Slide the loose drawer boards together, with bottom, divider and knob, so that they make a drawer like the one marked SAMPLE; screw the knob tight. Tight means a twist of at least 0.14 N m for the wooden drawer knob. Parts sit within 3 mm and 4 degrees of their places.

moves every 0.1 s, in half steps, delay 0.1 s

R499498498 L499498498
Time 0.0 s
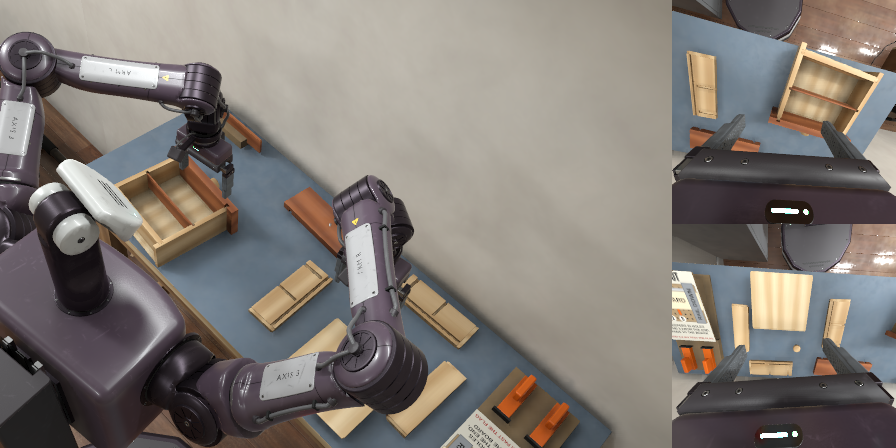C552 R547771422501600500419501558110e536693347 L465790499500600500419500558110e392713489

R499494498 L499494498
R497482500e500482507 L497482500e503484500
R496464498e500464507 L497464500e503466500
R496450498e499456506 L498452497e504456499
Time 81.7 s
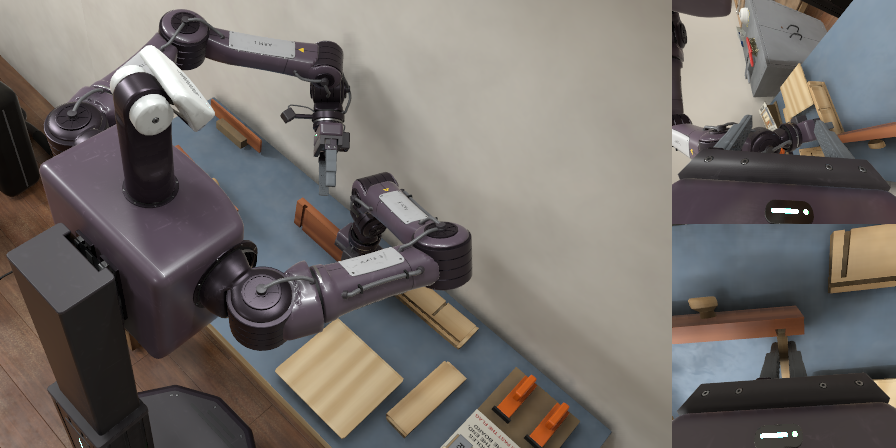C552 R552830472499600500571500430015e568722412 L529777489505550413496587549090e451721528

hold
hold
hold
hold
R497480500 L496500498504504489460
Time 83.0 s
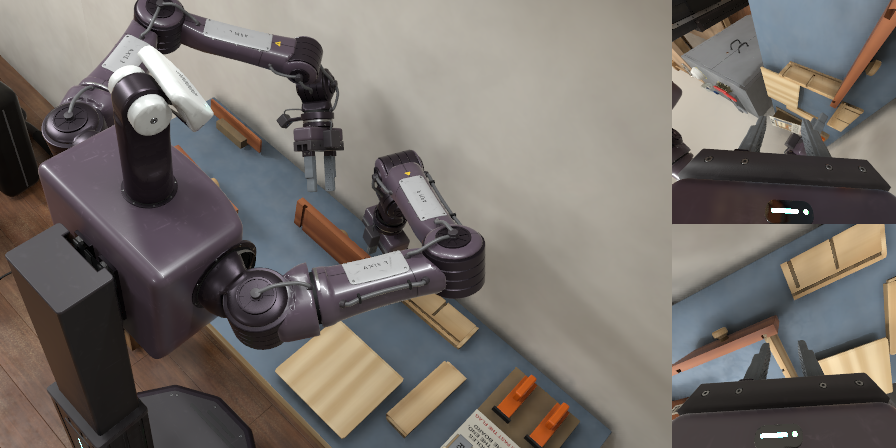C552 R564812470500600500538500407046e570713403 L527780491515566426573543553049e440716532

R600544477500594500537e507536492 L490508507531548439500e479466498
R599542478500594500500e503532500 L488506507534550442500
R596540478500592497500 L488506507535552443500
R584540479500580497500 L488508507536554448500
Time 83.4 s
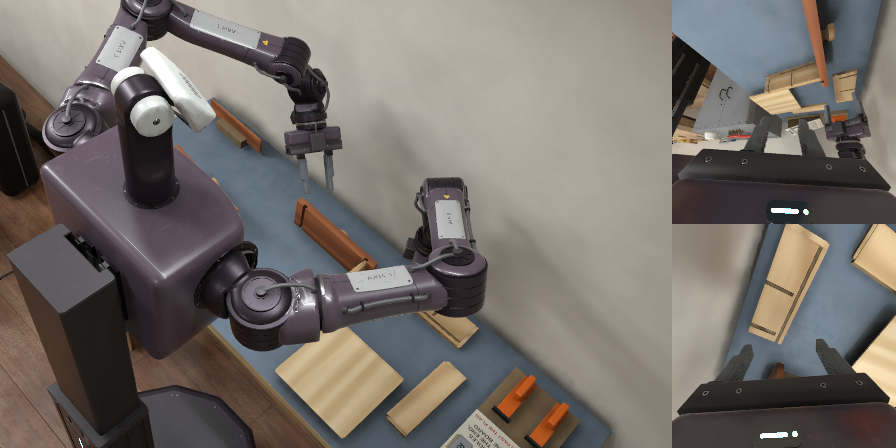C552 R588822465499600500467500406091e572721399 L525782492521575437597493524040e434709532

R568538484500564500500 L489508508537554449500
R538530491500538500500 L490508507538556451500
R512518496500514497500 L490506507538558454500
R502506499500504497500 L488506507539558458500e497466490
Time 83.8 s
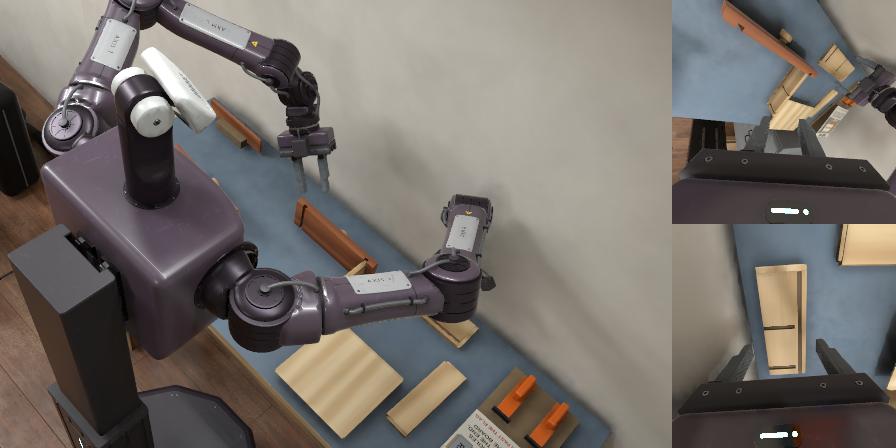C552 R600830462499600500432499427091e572728401 L524784494527582450586456475040e430703531

L488504507537554462500e499468488
L491504504529540473500e498478491
L495502504518526484500e504488495
R497498500 L498500501508514491500
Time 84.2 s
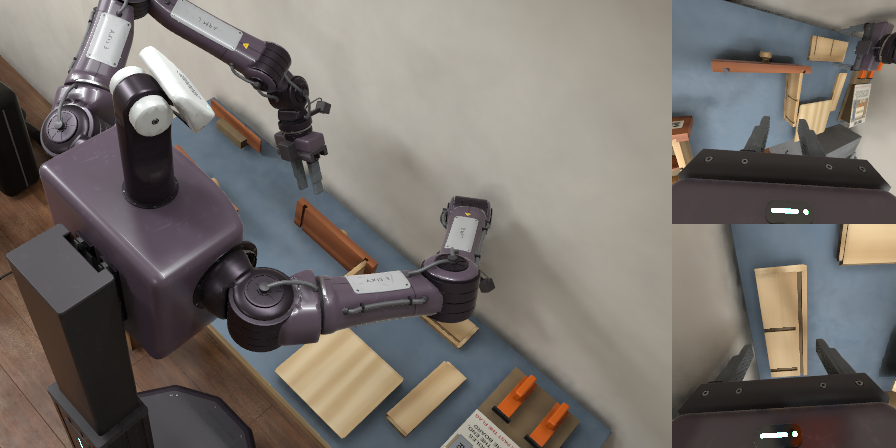C552 R600830462500600500431500427091e572729401 L522786495531586460559450437040e428696529

hold
hold
hold
R498508494
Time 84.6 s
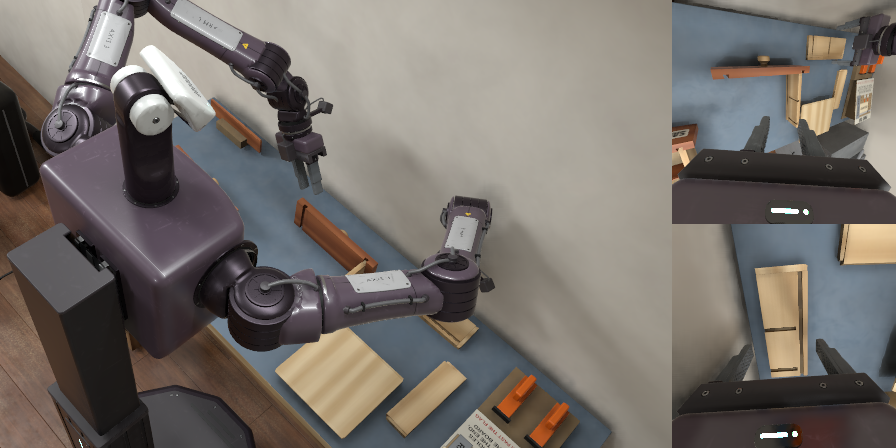C552 R600831462500600500432500427091e572729402 L522786496532586461555450433040e428695529

R500522490
R502534489
R502540489
R501536492
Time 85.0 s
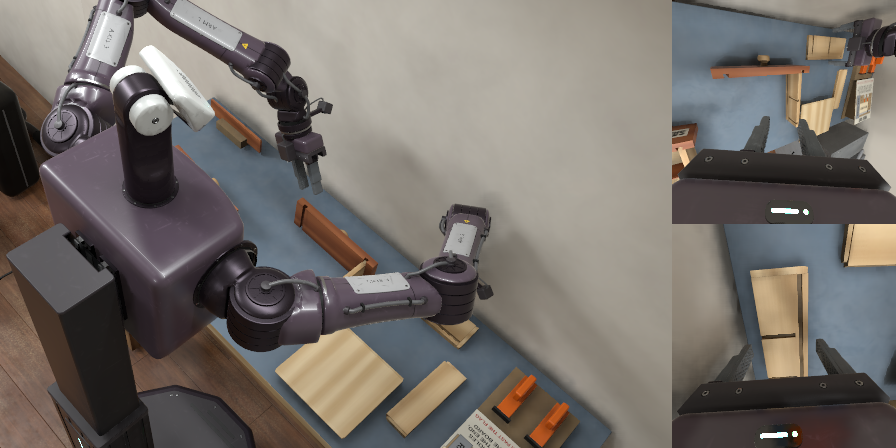C552 R601836461500600500432500427091e572731402 L522786496532586461555450434040e428696529

R499528496
R496516498
R496510498
hold
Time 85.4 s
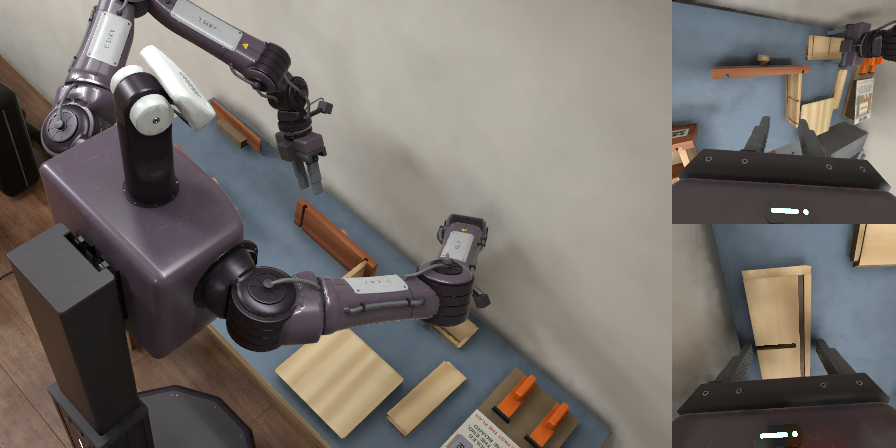C552 R601842460500600500432500427091e571735403 L522786496532586461555450434040e428696529

hold
R499498498502502499460
R499498498500502500460
R496498498500500500460
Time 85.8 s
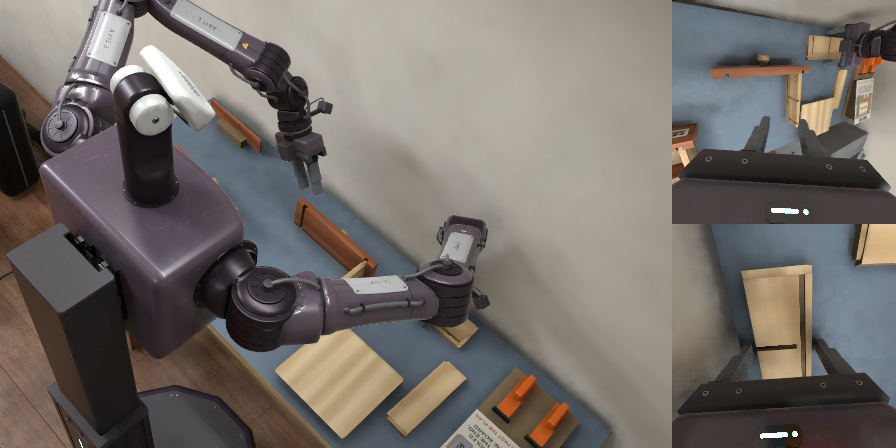C552 R602843460500600500431500428091e571735403 L522786496532586461555450434040e428696529

hold
hold
R499496498500500500460
R499498498500500500490
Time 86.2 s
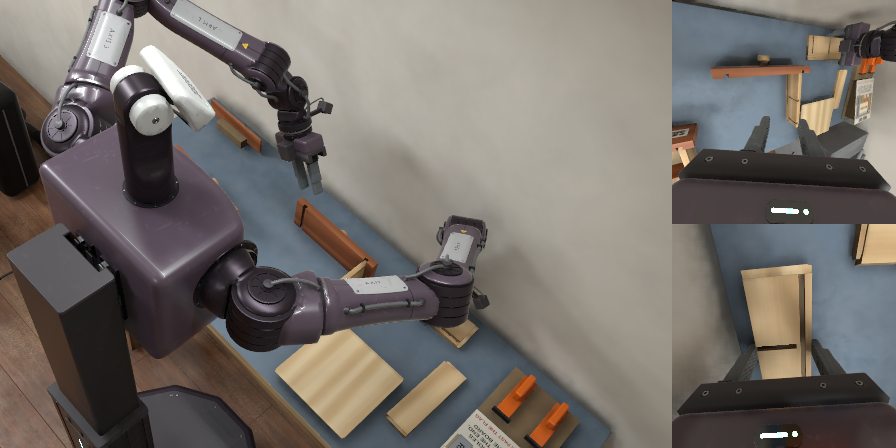C552 R601843460500600500431500427075e571735403 L522786496532586461555450434040e428696529

R497498500500500500490
R496498498500500500490
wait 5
R497484500 L514498509500512500500
R497466500 L530498520500524500500
